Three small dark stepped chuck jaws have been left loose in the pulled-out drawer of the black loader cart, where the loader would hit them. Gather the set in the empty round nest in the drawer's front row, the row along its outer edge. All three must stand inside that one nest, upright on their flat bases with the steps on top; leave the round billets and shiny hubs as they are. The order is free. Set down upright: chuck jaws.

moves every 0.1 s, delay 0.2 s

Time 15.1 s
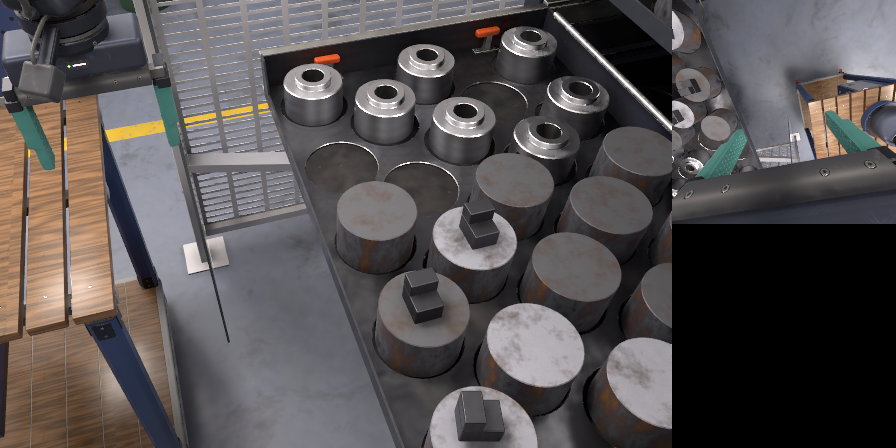C549 R442606363500600500404500470110e323521395

hold
R505503502
R514507504
R528515509
R541522513
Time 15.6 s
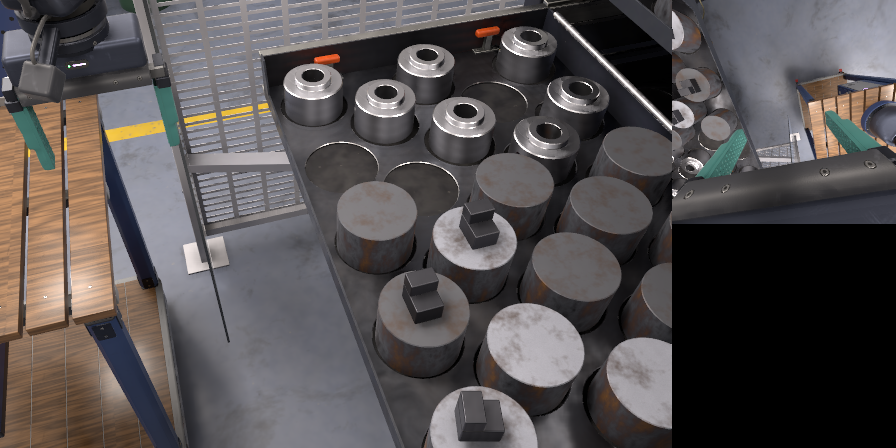C549 R442606364500600500404500470110e324521395

R552528518
R559533520
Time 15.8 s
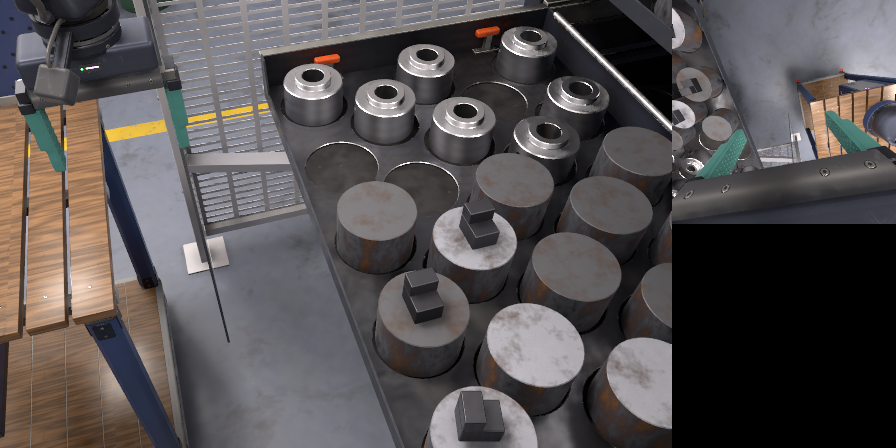C549 R446609365500600500404500470110e330522394

R562534521
R564535521500501500500
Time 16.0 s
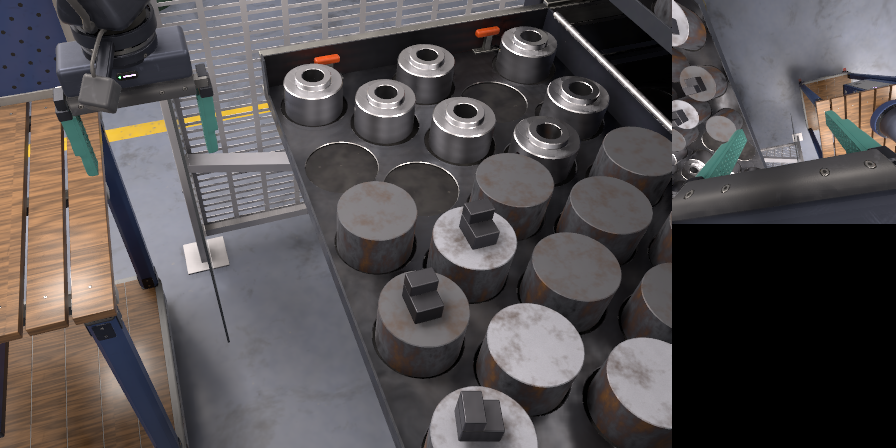C549 R455613368500600500404500470110e338524392

R564535522
R564535522
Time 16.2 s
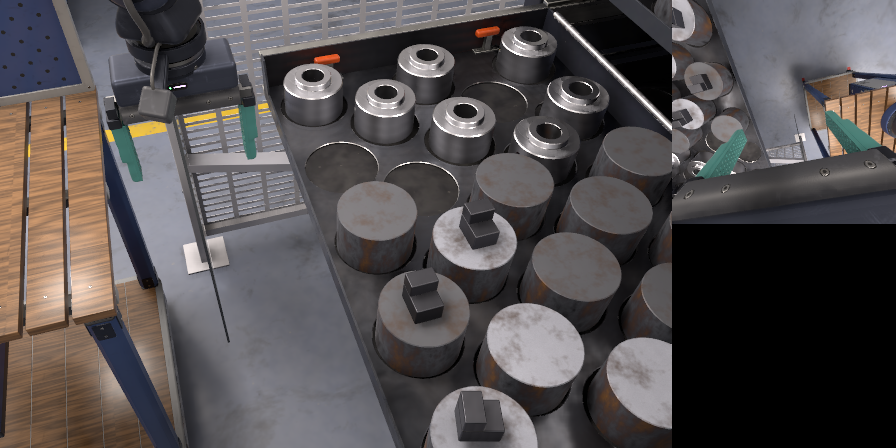C549 R465618371500600500404500471110e348526390

R564535522
R564534521
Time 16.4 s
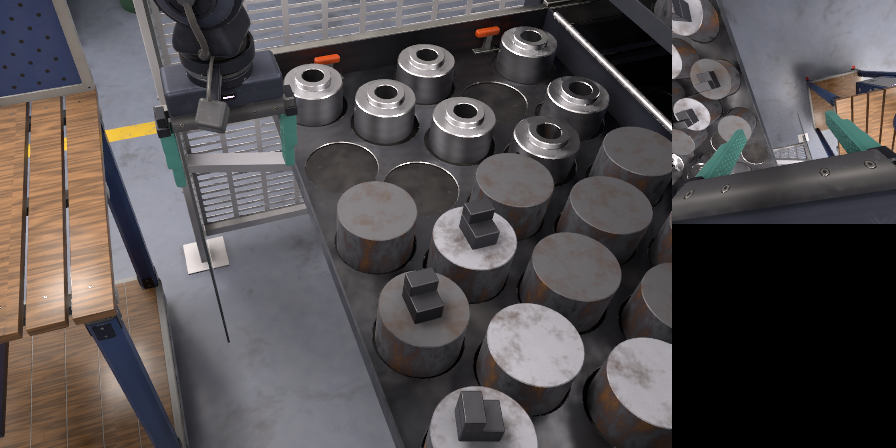C549 R475624374499600500404499471110e359530389

R565534522500501499500
R565534522
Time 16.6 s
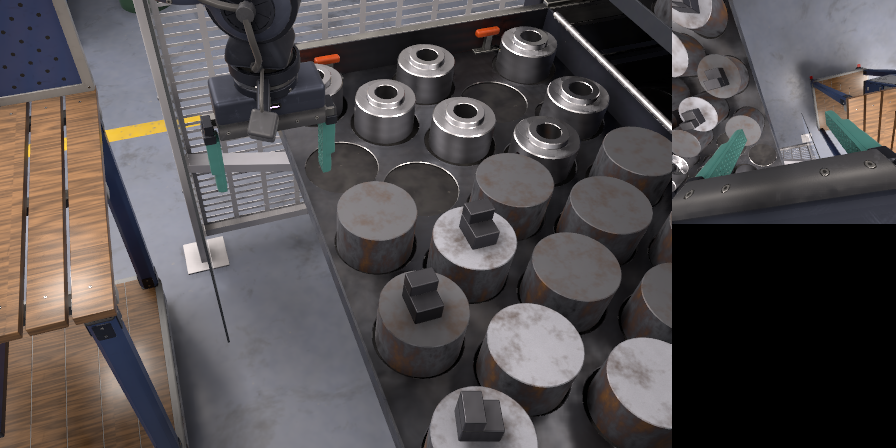C549 R485629377499600500404499471110e369534388

R565534522
R565533522e561540507
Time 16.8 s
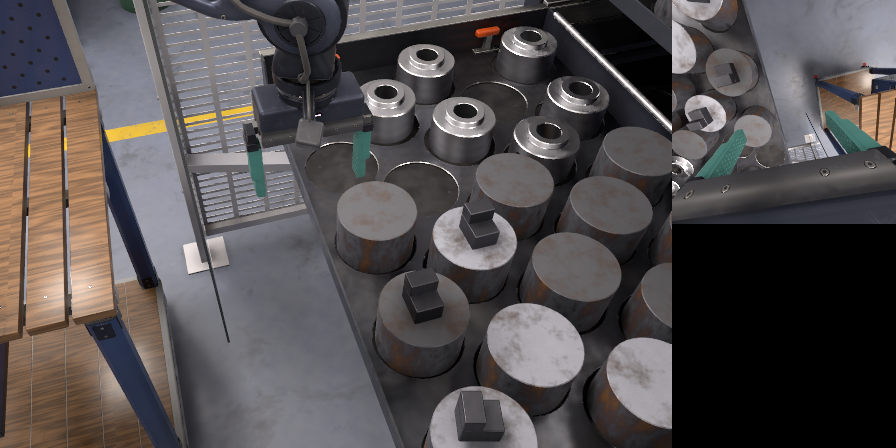C549 R495635381499600500404499472110e379539388

R565532521
R565531522
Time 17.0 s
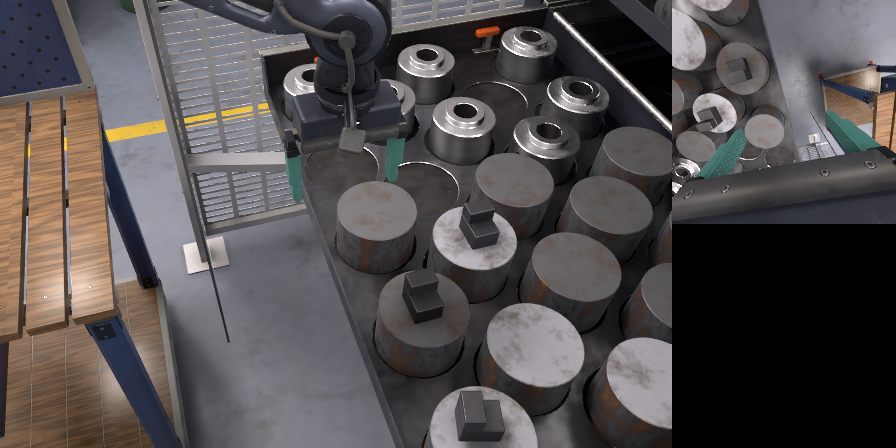C549 R505640384499600500404499472110e388546389

R566531522
R566530522500501499500
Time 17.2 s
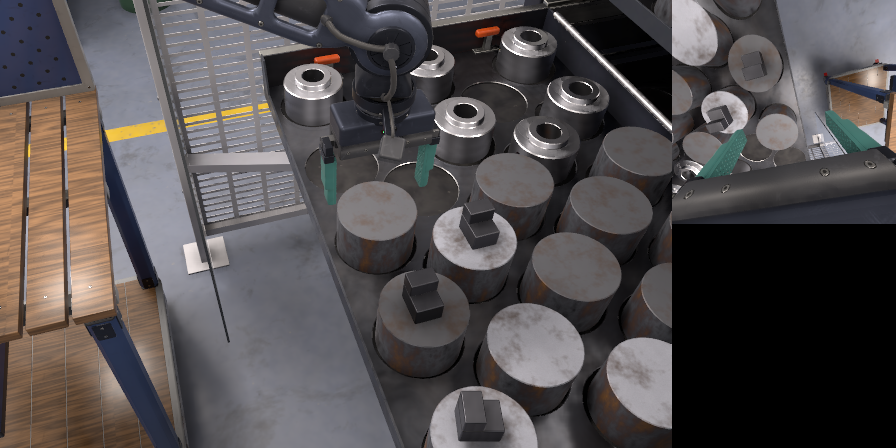C549 R515645388499600500404499472110e398553390

R565529522
R563527521
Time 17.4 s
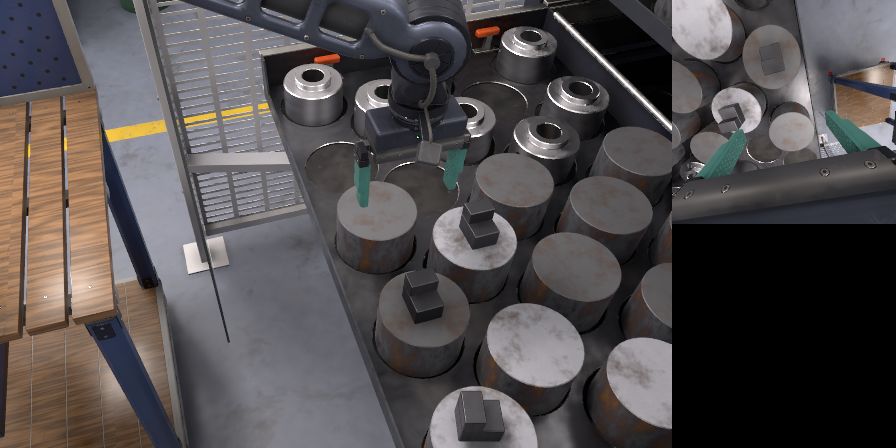C549 R526650391499600500404499472110e407561392

R555524519
R544519514
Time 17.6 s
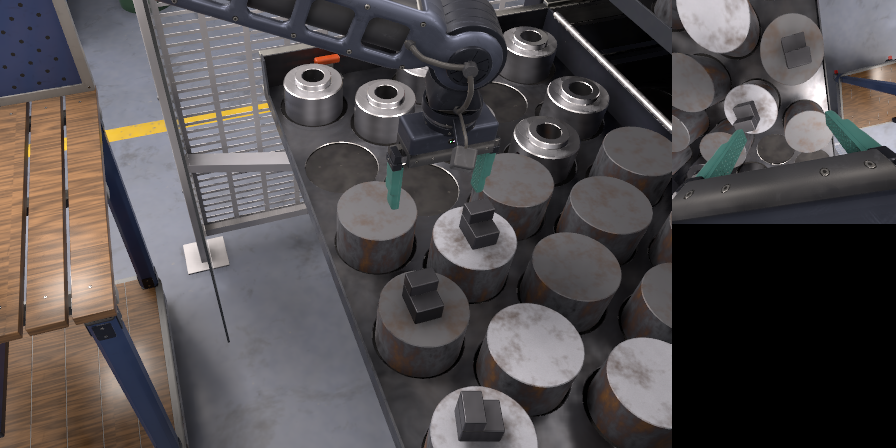C549 R536654395500600500404500473110e416571393

R530512510
hold
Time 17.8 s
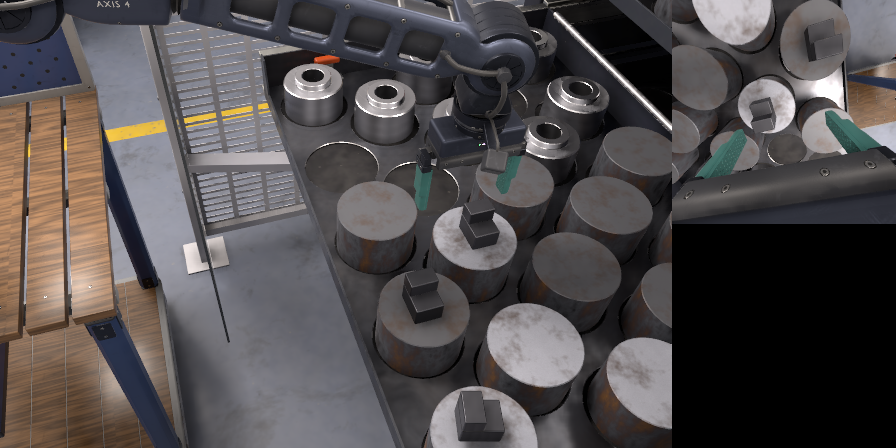C549 R545658397500600500404500473110e423580395

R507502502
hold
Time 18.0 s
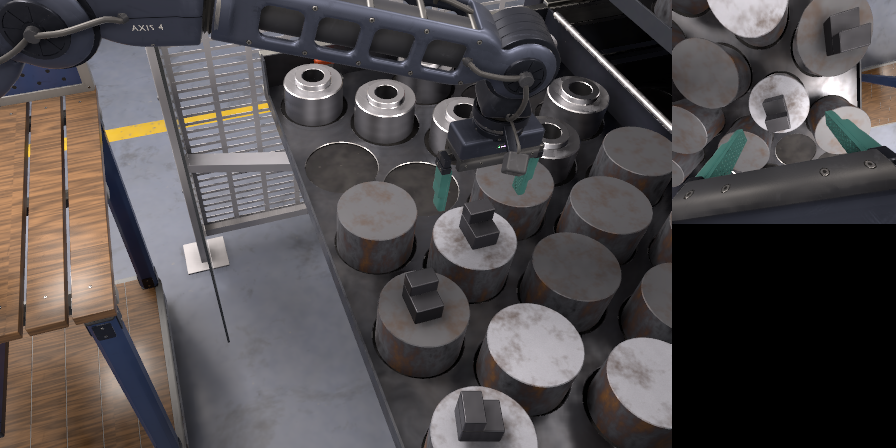C549 R550660399500600500404500473110e426585396

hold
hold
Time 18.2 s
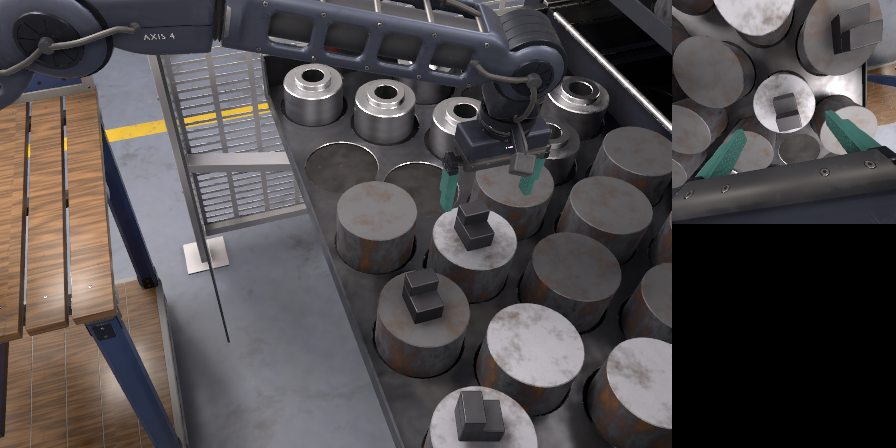C549 R551660399500600500404500473110e426585396

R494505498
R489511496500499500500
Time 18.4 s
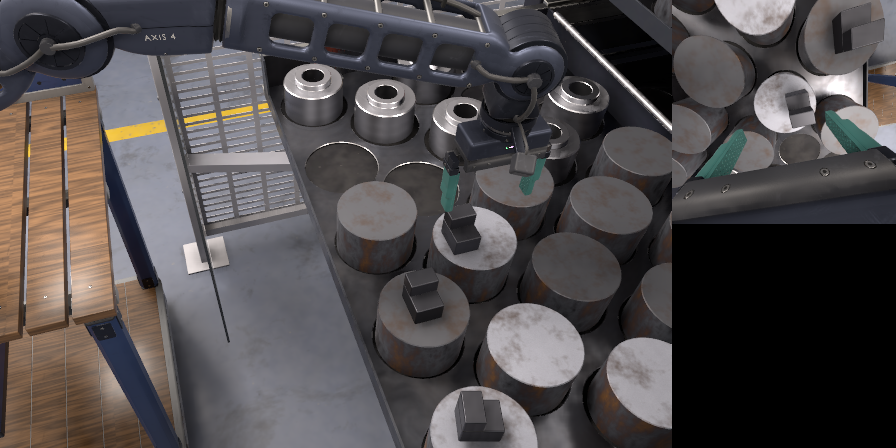C549 R551660399500600500404500473110e426585396

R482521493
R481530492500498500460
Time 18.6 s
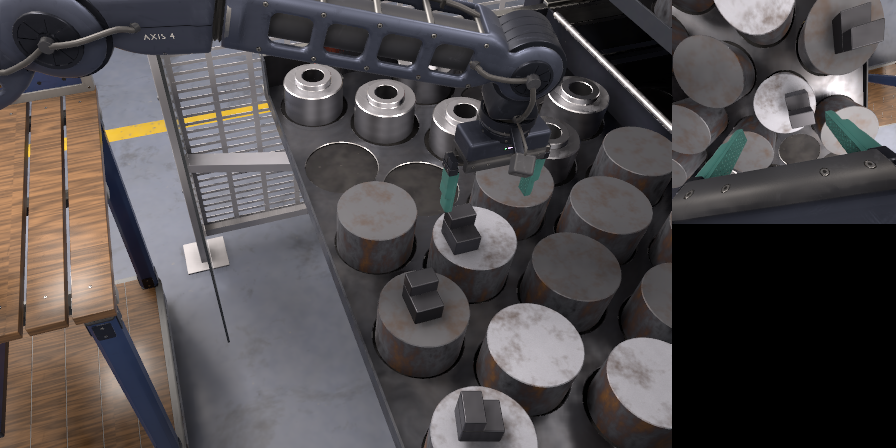C549 R550661399500600500404500473110e426584396

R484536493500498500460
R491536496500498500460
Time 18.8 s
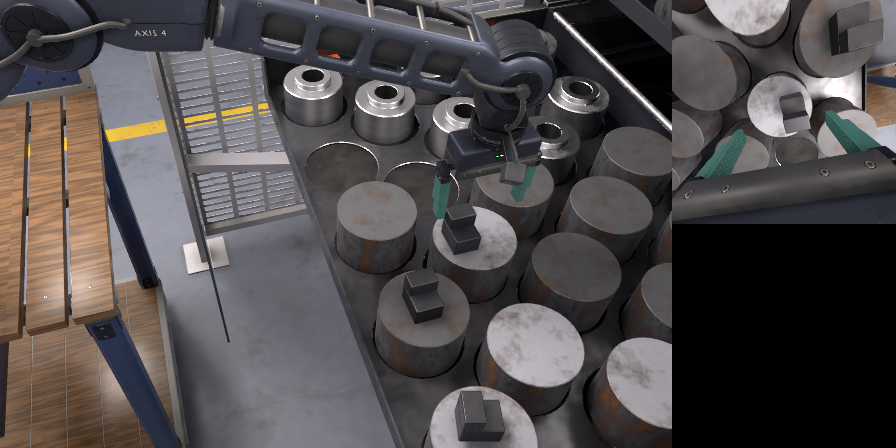C549 R547666398500600500404500472110e424581395

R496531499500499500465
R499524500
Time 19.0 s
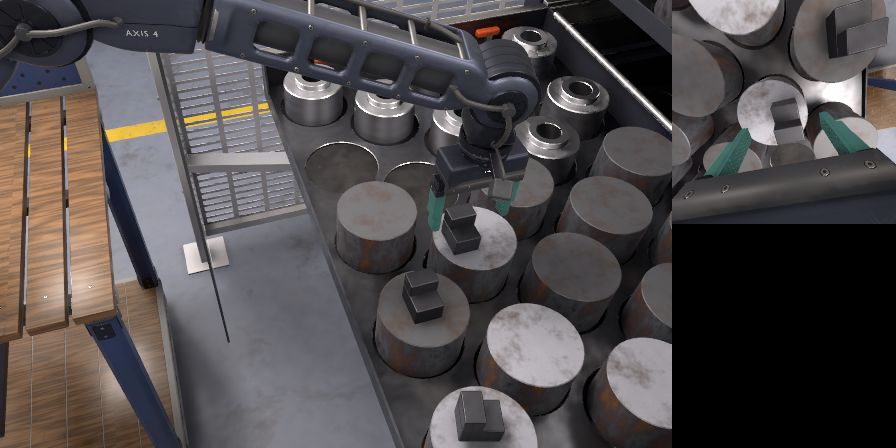C549 R545671397500600500404500471074e423581394

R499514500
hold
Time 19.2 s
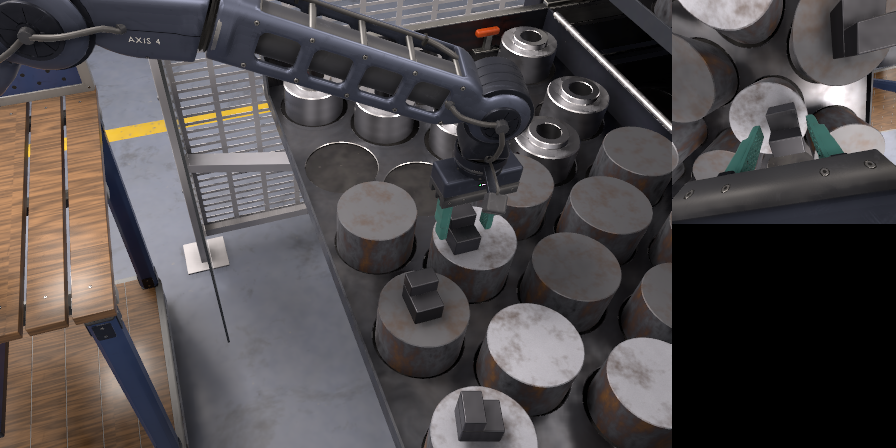C549 R544676397500600500404500471060e424582394

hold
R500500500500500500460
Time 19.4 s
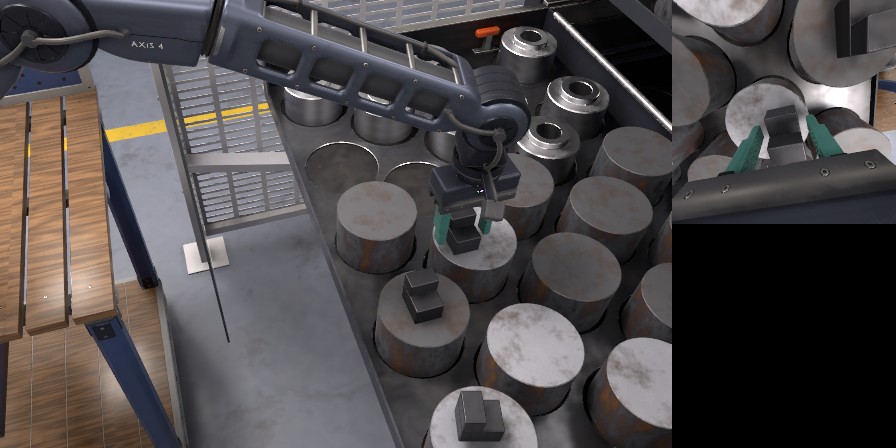C549 R544678397500600500404500471060e424582394

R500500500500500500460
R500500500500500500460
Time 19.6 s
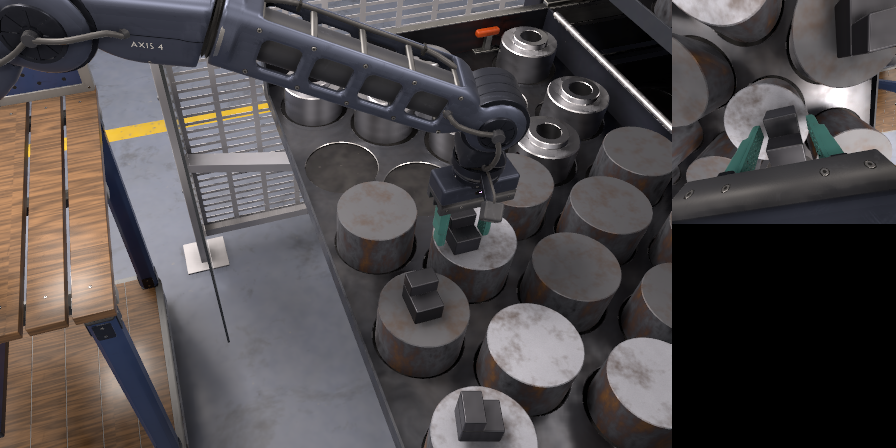C549 R544678397500600500404500471040e424582394

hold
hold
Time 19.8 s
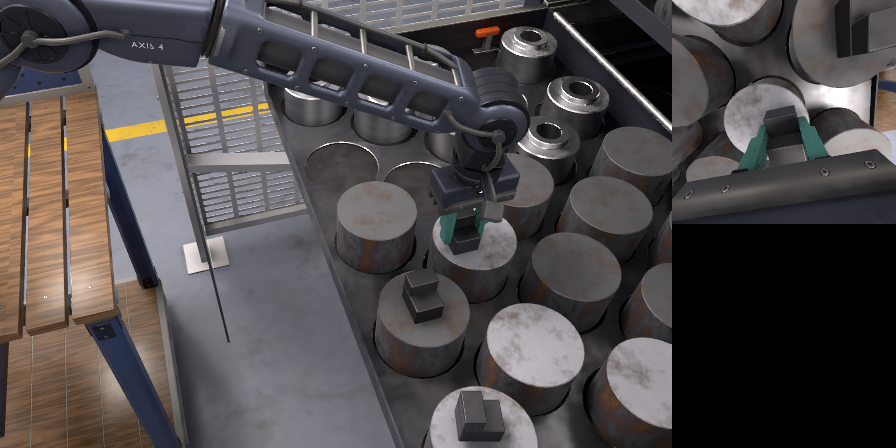C549 R544678397500600500404500471040e424582394

hold
R500491501
R498481505
R491472518
R483468532
R474473547
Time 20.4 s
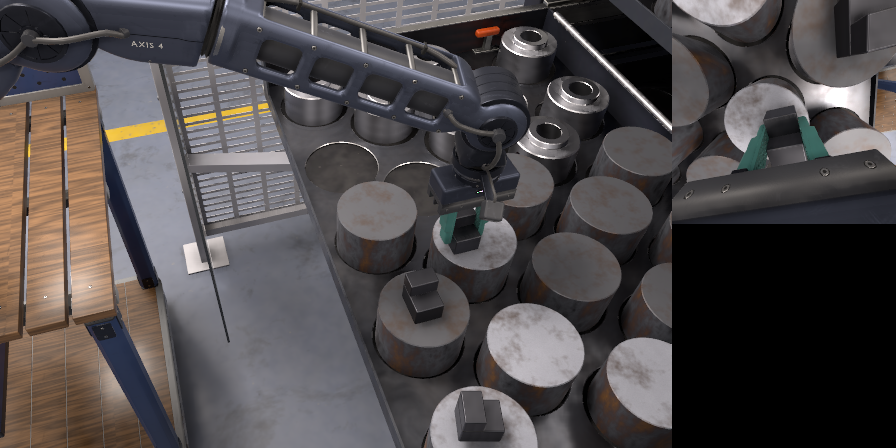C549 R544675397500600500404500471040e423580394

R469481556
R466489561
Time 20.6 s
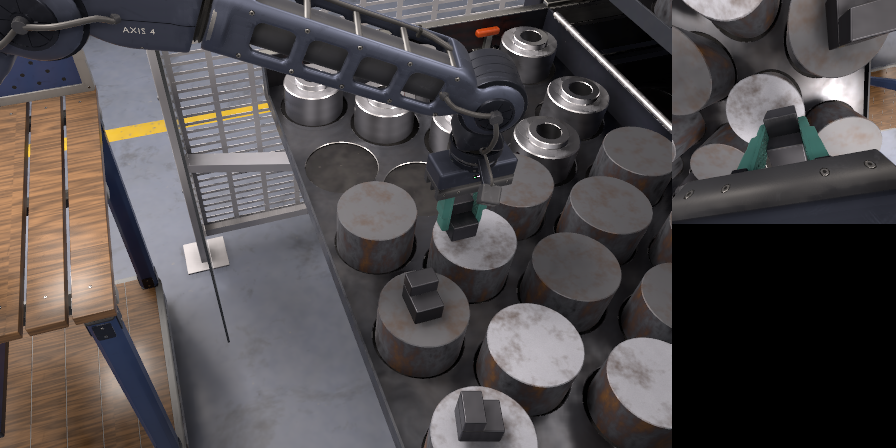C549 R541671403500600500404500471040e420576397

R465495563
R465497563
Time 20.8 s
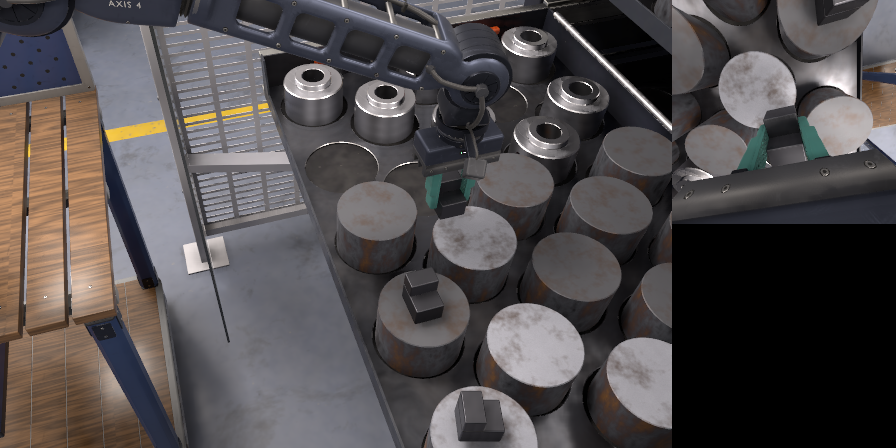C549 R536668412500600500404500471040e416571402

R465498564
R465497564
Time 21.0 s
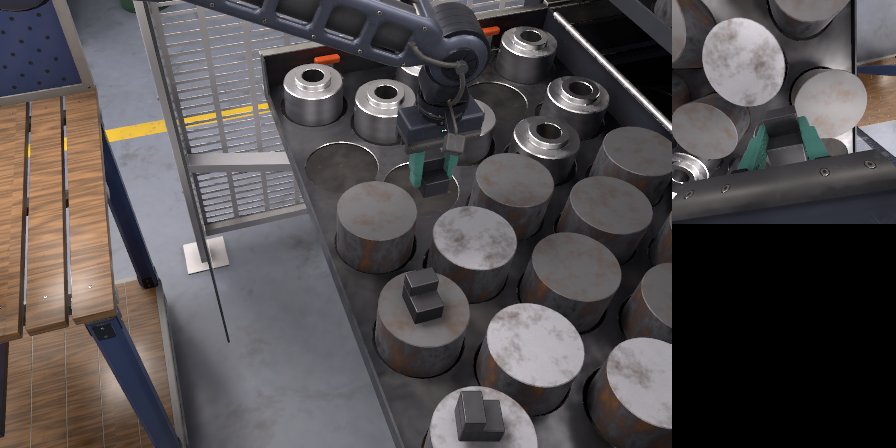C549 R531668421500600500404500471040e413567406

R465498564
R465502563
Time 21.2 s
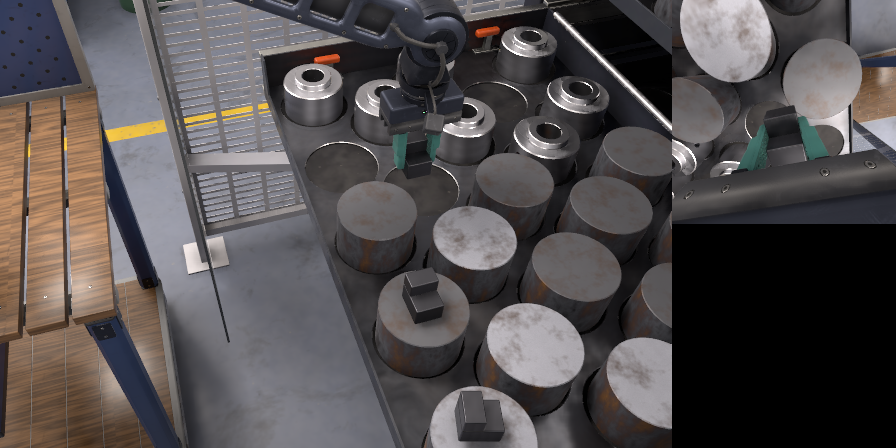C549 R525668431500600500404500471040e409564410

R466509562
R469520555
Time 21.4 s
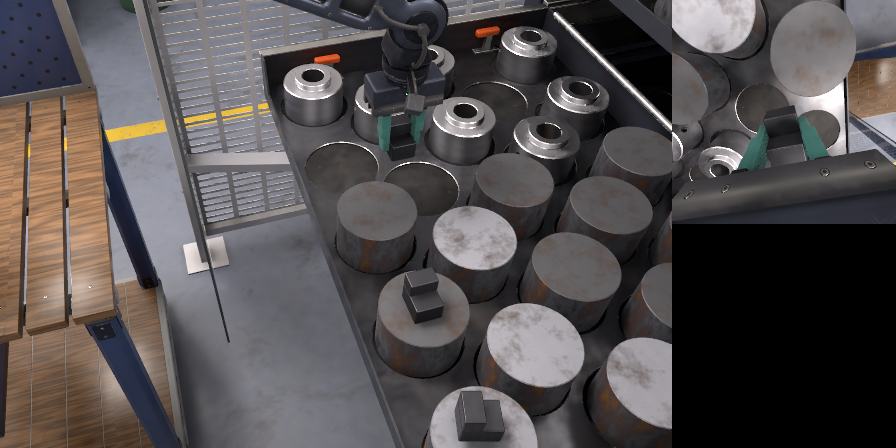C549 R521668439500600500404500471040e408563413

R475530546
R483533530
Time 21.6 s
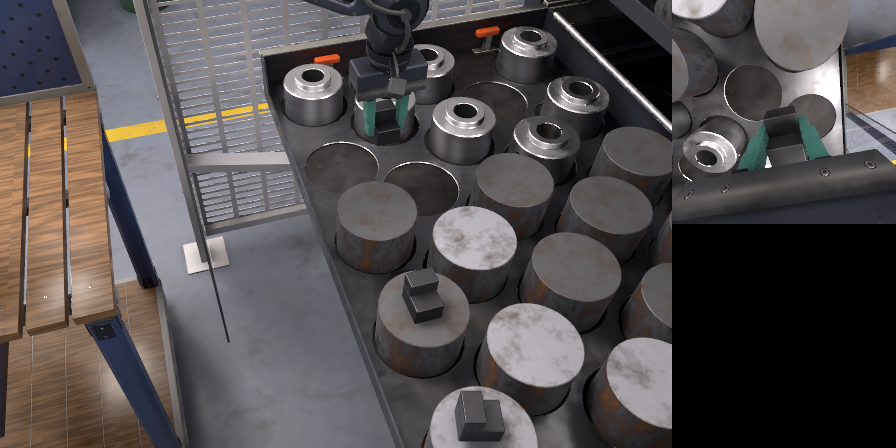C549 R515670451500600500404500471040e404560419

R490530517
R496519507
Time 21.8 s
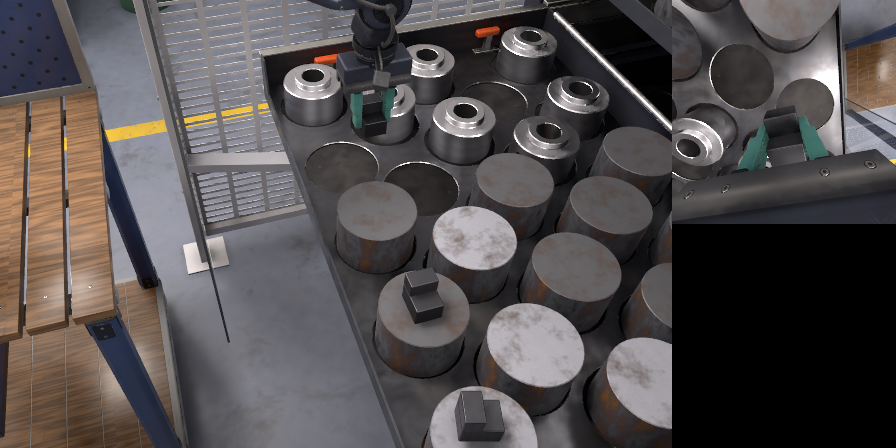C549 R511675458500600500404500471040e405561422

R498509502
hold
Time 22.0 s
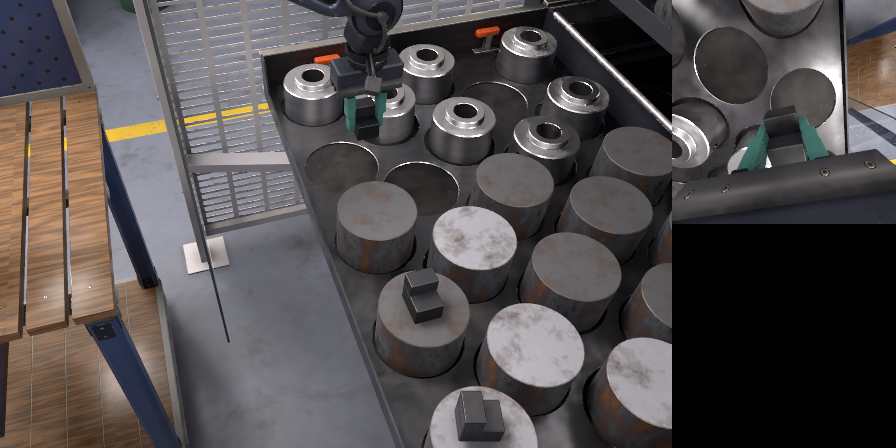C549 R509680461500600500404500471040e406562423

hold
hold
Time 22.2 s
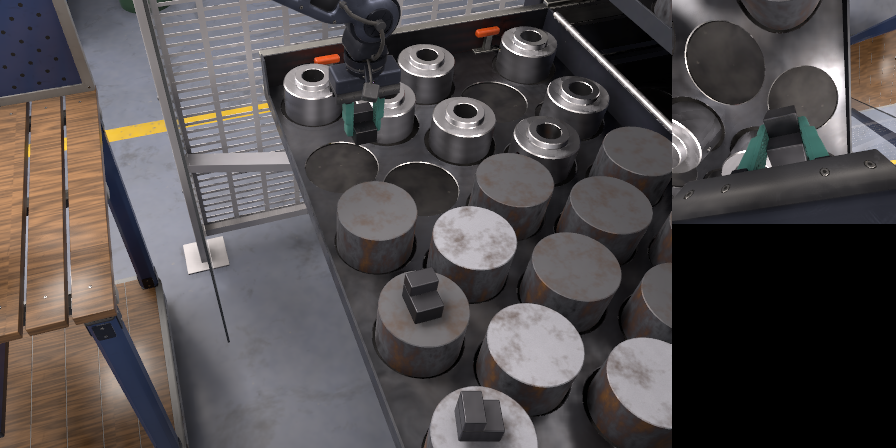C549 R509682461500600500404500471040e406563423

hold
R500506499
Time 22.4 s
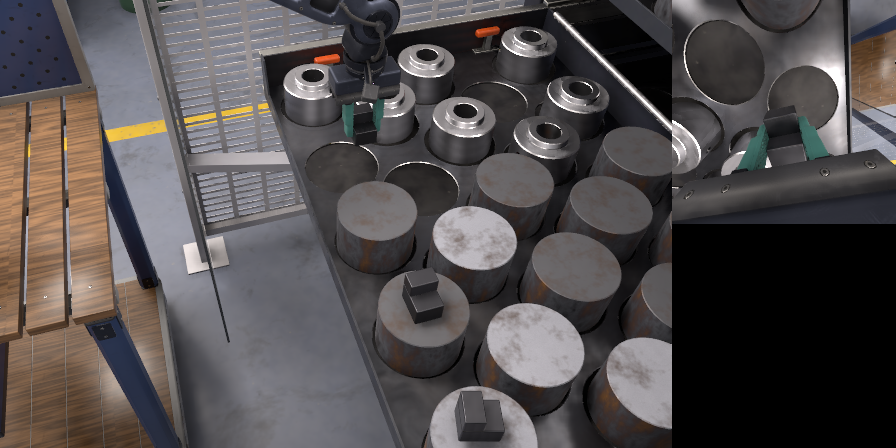C549 R509682461500600500404500471040e406563423

R500516499
R500529499
R500536499
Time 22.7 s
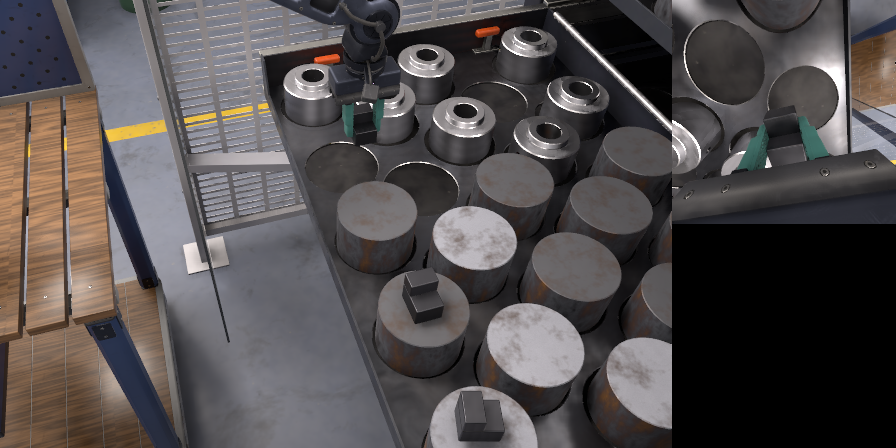C549 R509682461500600500404500471040e406563423

R500536500
R500529500
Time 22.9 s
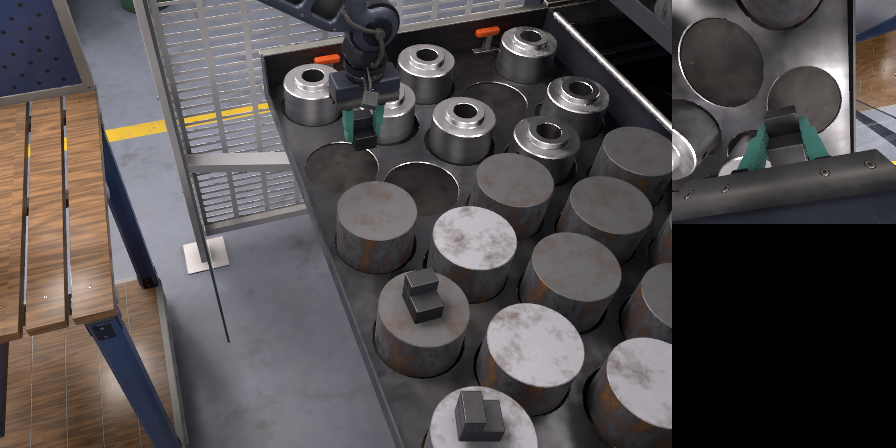C549 R509688461500600500404500471040e408566424

R500521500
R500515500
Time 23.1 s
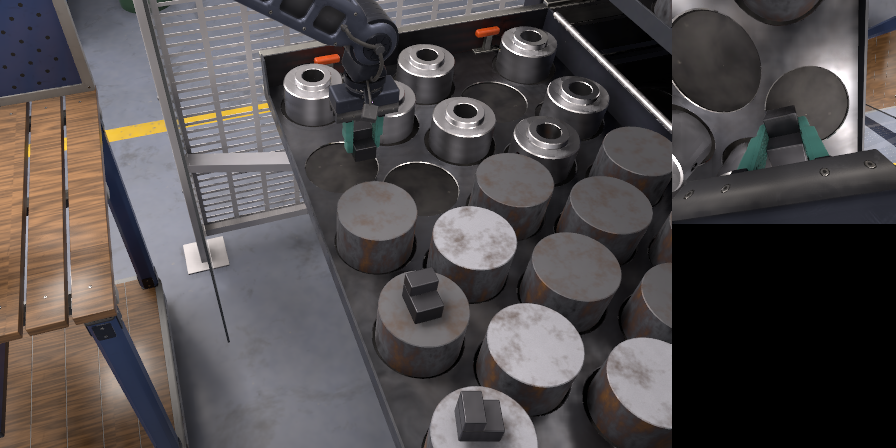C549 R509694461500600500404500471040e410568424

R500508500
hold
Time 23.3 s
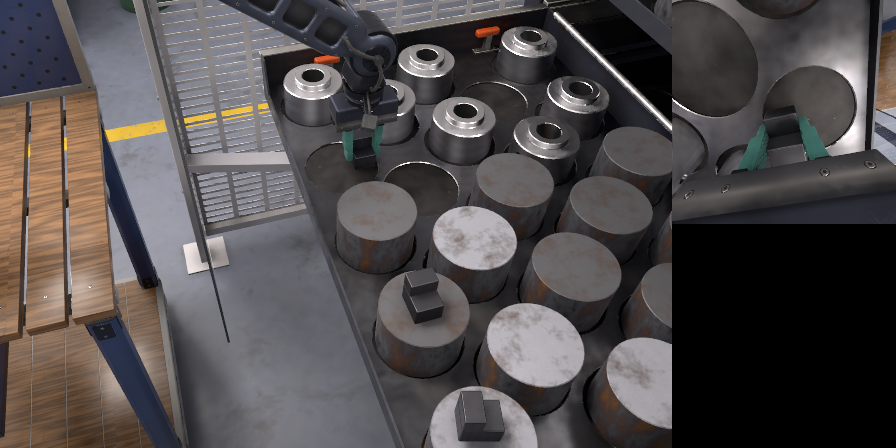C549 R509697461500600500404500471040e412569425

hold
R500498500
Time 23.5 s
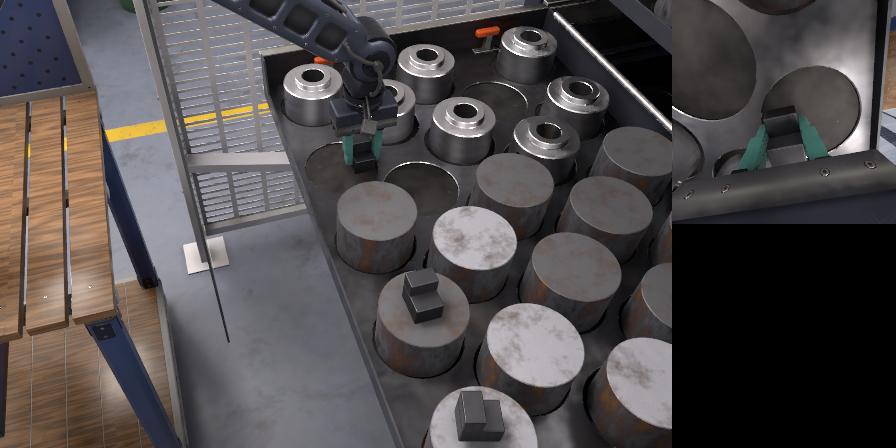C549 R509699461500600500404500471040e412570425

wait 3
R500500500500500500514
R500500500500500500506
hold
hold
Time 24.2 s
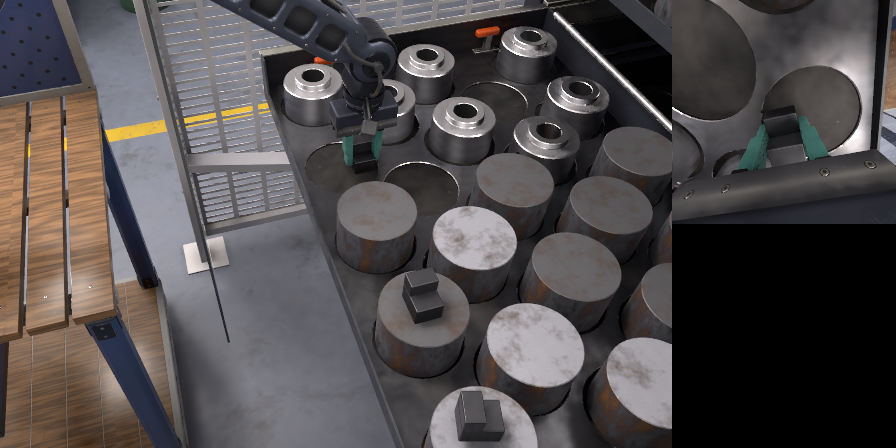C549 R509699461500600500404500471040e412570425

hold
hold
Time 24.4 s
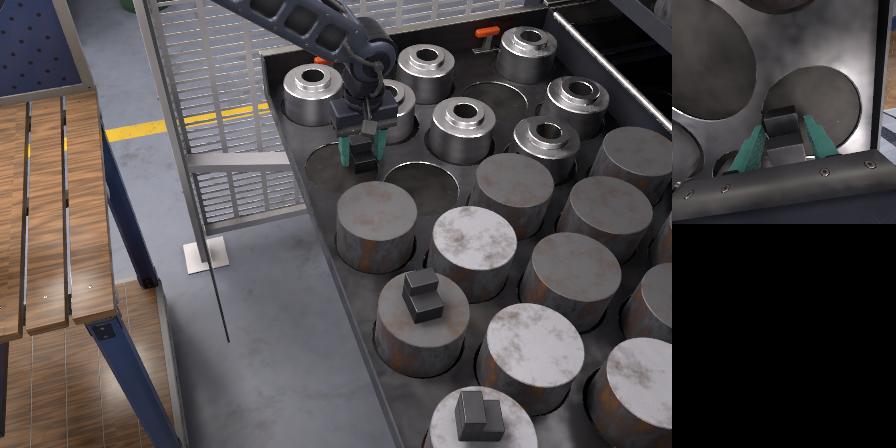C549 R509699461500600500404500471046e412570425

R500499500
R500493500
R500484500
R500468499
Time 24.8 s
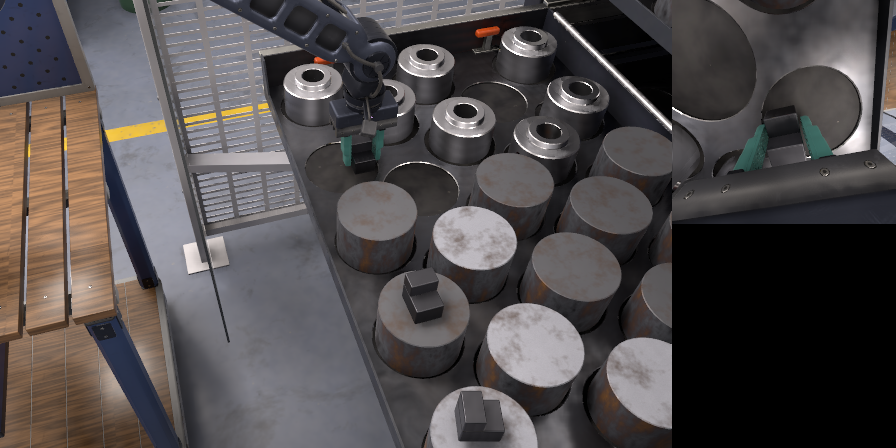C549 R509699461500600500404500471046e412570425

R500453498500500500540
R501441493500500500540
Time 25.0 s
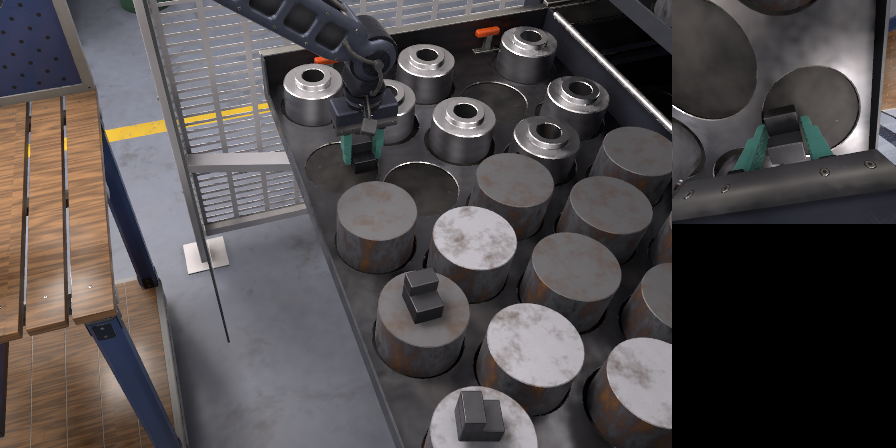C549 R509696461500600500404500471046e410568425

R502436487500500500540
R504437475500500500540
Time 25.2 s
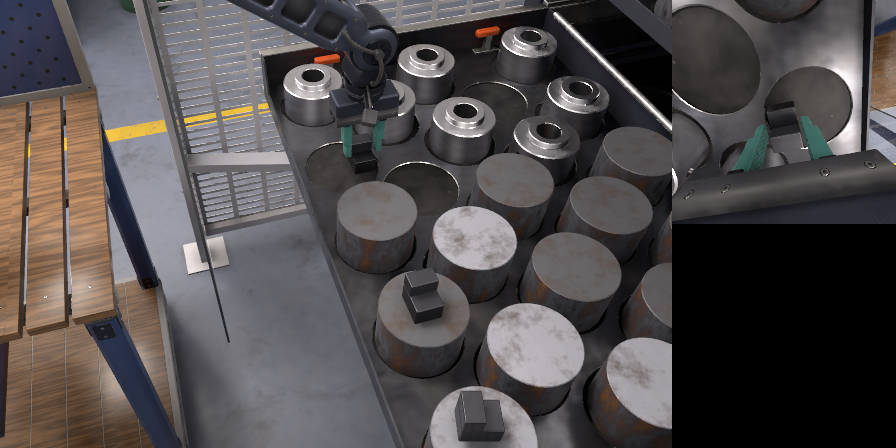C549 R509689461500600500404500471046e407564423

R507443463500500500540
R509455450500500501528
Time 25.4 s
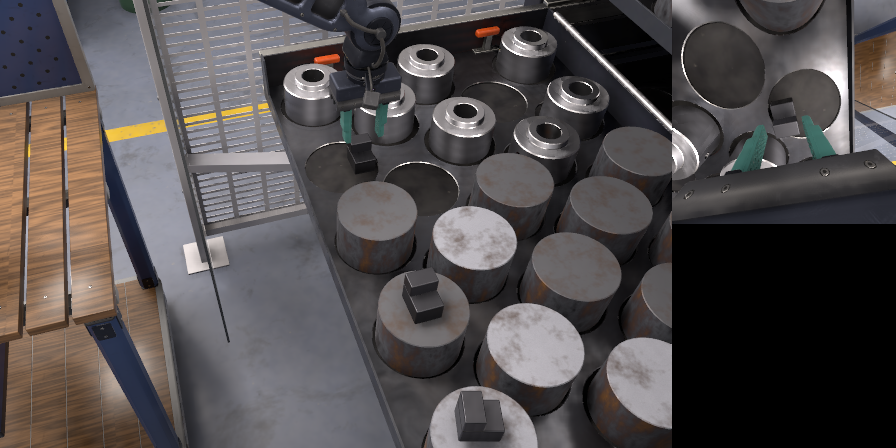C549 R510679458500600500404500471071e404560421

R511469440
R512482435
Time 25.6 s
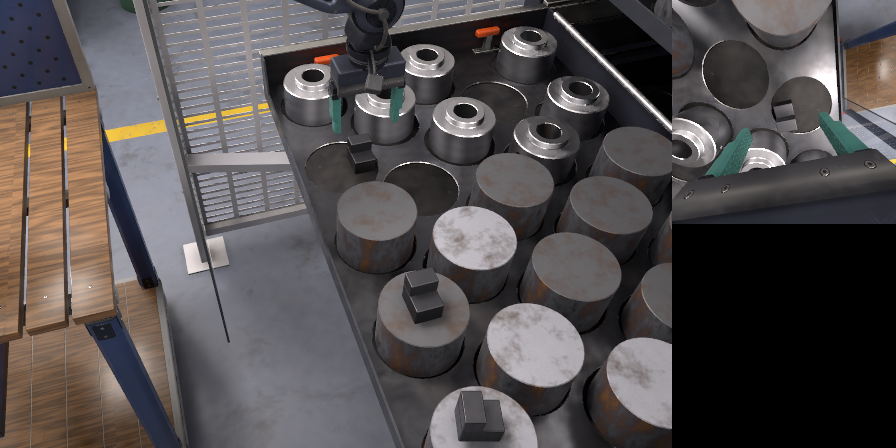C549 R511670453501600500404501470109e402557417

R513491431500500500500
R514496430
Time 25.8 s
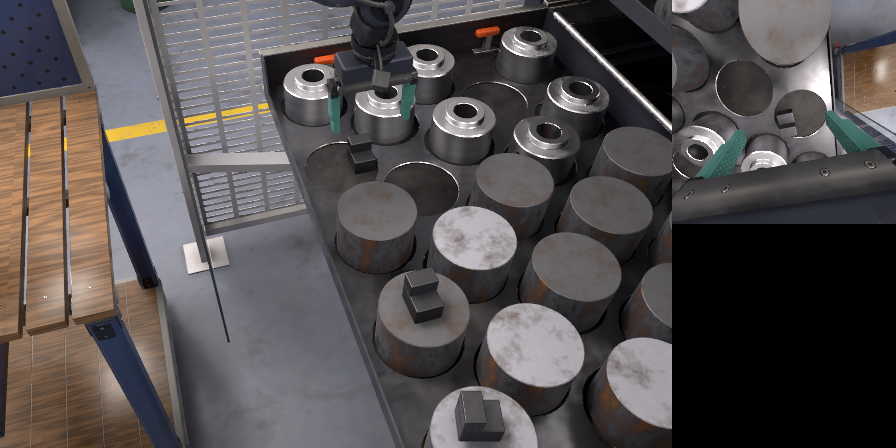C549 R513665443500600500404500471110e401556413

R514499429
R514501429
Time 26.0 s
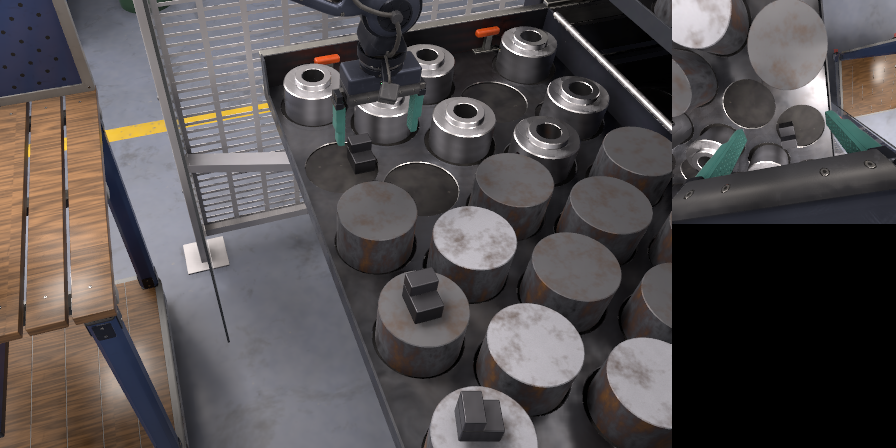C549 R515664432500600500404500471110e402556408

R513501428
R513501428
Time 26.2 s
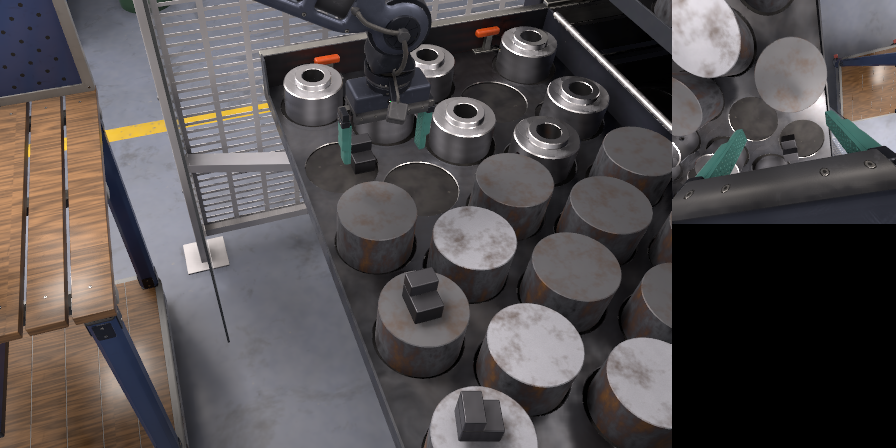C549 R517663421500600500404500470110e403557403

R513501428
R513501429
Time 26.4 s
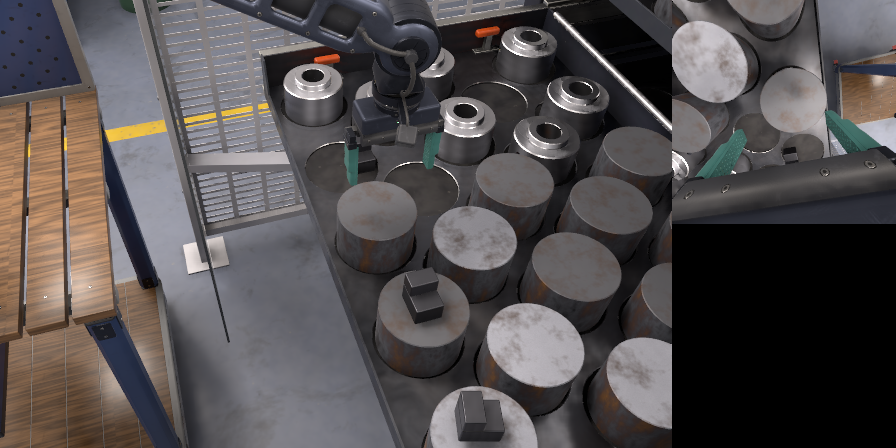C549 R519664410500600500404500470110e404557398

R513501429
R513501431
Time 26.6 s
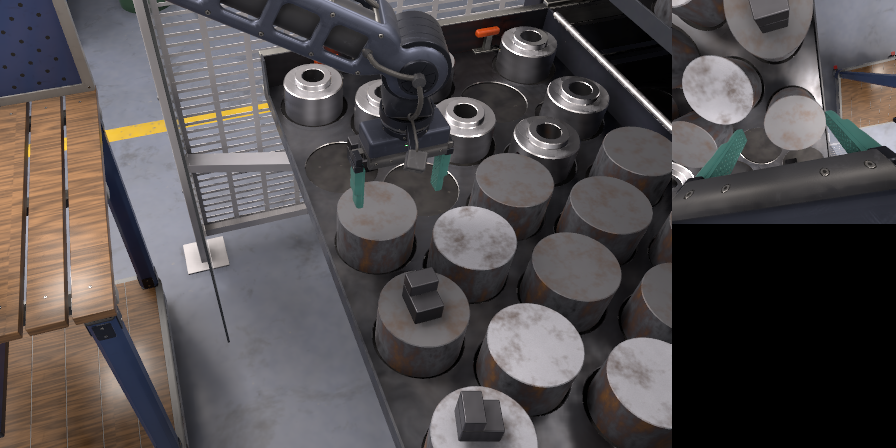C549 R521664399500600500404500470110e405559394

R513500434
R510501444
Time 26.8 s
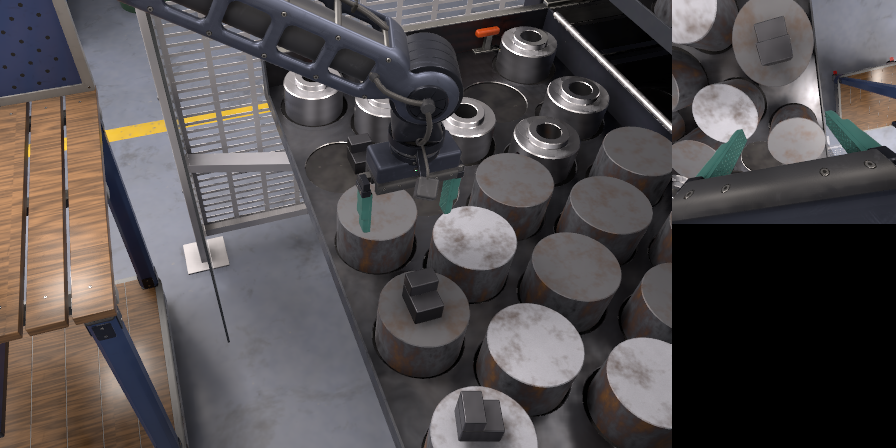C549 R523664388500600500404500471110e406561389

R508500457
R505500473
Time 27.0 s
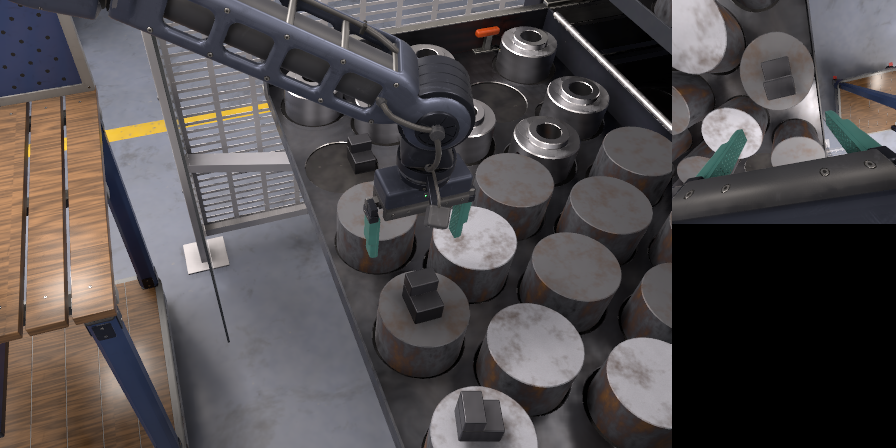C549 R525664377500600500404500470110e408563384

hold
hold
